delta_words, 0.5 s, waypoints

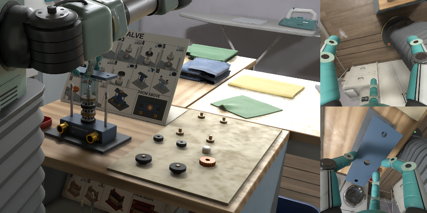R -185 361 1310, 0 100 0, -52 0 -86, 47, tips 0 -46 147, 17 17 143, -17 17 143. L -612 253 1231, 0 100 0, 99 0 -15, 142, tips 0 82 147, 71 -41 147, -71 -41 147. Base. Camera 1429, 2 33 95, 100 -7 0

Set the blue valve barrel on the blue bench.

R up 16 close 15t500529493i493481493m507481493 L right 0 tipaway 0 B500501500
